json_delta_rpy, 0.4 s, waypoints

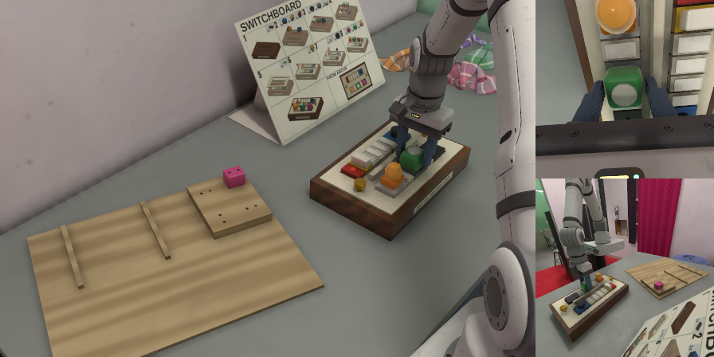R 482 -383 90, 0 0 -100, 99 12 0, 50. Base. Camera -36 465 788, 59 -51 -62, -66 -75 -1

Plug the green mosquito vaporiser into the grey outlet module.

{"arm": {"position": {"x": 1.0, "y": 0.6, "z": 20.3}}, "base": {"forward": -0.2, "left": 0.0, "turn_left": 0.0}}
